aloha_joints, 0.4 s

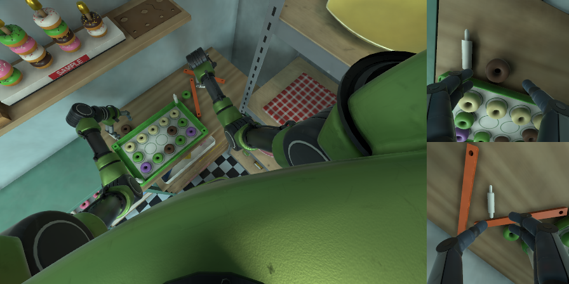R joints -7 22 81 -18 -62 -153, 684 -184 101, 8 -2 -100, -95 30 -8, 36, tips 0 -27 145, 12 26 147, -12 26 147. L joints 13 16 83 37 -83 112, 593 276 54, 0 1 -100, 57 -82 0, 85, tips 0 52 145, 12 -50 147, -12 -51 147. Torso joints 690. Base. Camera 85 -19 848, 30 -12 -94, -37 -93 0
[0.233, 0.275, 1.456, 0.641, -1.455, 1.961, 0.68, 0.000, 0.052, 0.145, 0.012, -0.050, 0.147, -0.012, -0.051, 0.147, -0.116, 0.389, 1.409, -0.321, -1.081, -2.674, 0.28, 0.000, -0.027, 0.145, 0.012, 0.026, 0.147, -0.012, 0.026, 0.147, 0.690, 0.000, 0.000, 0.000]

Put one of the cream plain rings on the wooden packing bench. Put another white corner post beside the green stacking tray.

[0.218, 0.235, 1.535, 0.618, -1.437, 2.064, 0.68, 0.000, 0.051, 0.145, 0.012, -0.050, 0.147, -0.012, -0.050, 0.146, -0.297, 0.364, 1.416, -0.579, -1.082, -2.760, 0.28, 0.000, -0.027, 0.145, 0.012, 0.027, 0.147, -0.012, 0.027, 0.146, 0.690, 0.000, 0.000, 0.000]
